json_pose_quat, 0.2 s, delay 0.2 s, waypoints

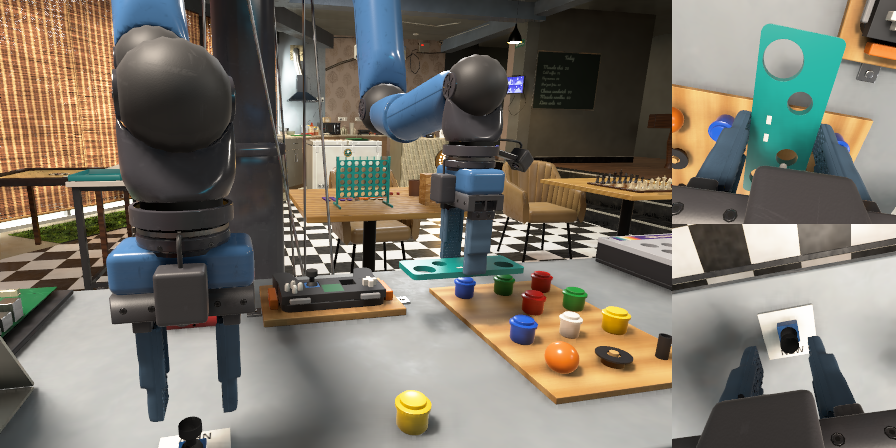R 585 -250 69, 1 -1 -100, -24 -97 1, 42. L 481 122 101, 0 0 -100, -96 26 -1, 57. Base. Camera 902 -293 275, -86 45 -22, 46 89 1
{"right": {"position": [0.585, -0.250, 0.069], "rotation": [0.003, 0.993, -0.122, 0.003], "gripper": 0.042}, "left": {"position": [0.481, 0.122, 0.101], "rotation": [0.001, -0.606, 0.795, -0.003], "gripper": 0.057}, "base": [0.000, 0.000, 0.000]}

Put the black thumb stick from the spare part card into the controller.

{"right": {"position": [0.580, -0.255, 0.047]}, "left": {"rotation": [0.001, -0.609, 0.793, -0.001], "gripper": 0.047}}
